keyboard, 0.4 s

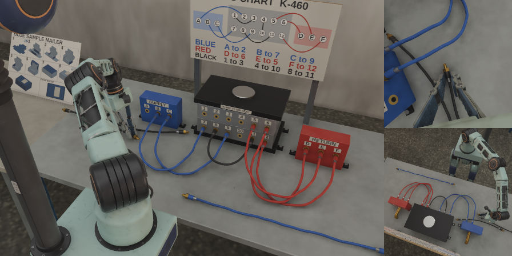R -251 908 1163, 24 96 -17, -58 0 -81, 18. Base. Camera 1782, 0 61 80, 100 0 0

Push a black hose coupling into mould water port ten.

> a4 r40 s6 x18
